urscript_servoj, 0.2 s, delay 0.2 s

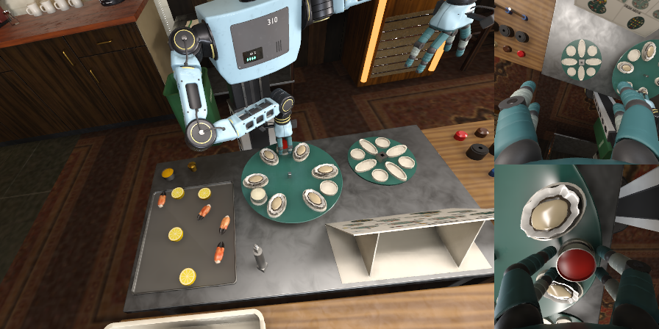R joints 51 20 -99 118 -133 90 121, 237 -1 82, 0 0 -100, -94 33 0, 56, tips 18 -36 131, 19 36 131, -19 36 131, -19 -37 131. L joints 110 68 -88 98 -79 109 -58, 451 356 427, 0 0 -100, 0 -100 0, 112, tips 19 66 131, 19 -66 131, -19 -66 131, -19 66 131. Torso joints 810. Base. Camera 864 -310 824, -63 14 -77, 39 91 -15
servoj([0.8827, 0.3509, -1.7194, 2.0634, -2.3216, 1.5627, 2.1038]) # right
rq_move(127) # right
set_thumb([0.018, -0.036, 0.131]) # right
set_index([0.019, 0.036, 0.131]) # right
set_middle([-0.019, 0.036, 0.131]) # right
set_ring([-0.019, -0.037, 0.131]) # right
servoj([1.9203, 1.1856, -1.5345, 1.7025, -1.3868, 1.9089, -1.0201]) # left
rq_move(0) # left
set_thumb([0.019, 0.066, 0.131]) # left
set_index([0.019, -0.066, 0.131]) # left
set_middle([-0.019, -0.066, 0.131]) # left
set_ring([-0.019, 0.066, 0.131]) # left
set_torso([0.810])
set_base([0.000, 0.000, 0.0000])

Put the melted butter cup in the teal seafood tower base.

servoj([0.9017, 0.3617, -1.6935, 2.1097, -2.2913, 1.6004, 2.1147]) # right
rq_move(128) # right
set_base([0.000, 0.000, -0.0001])
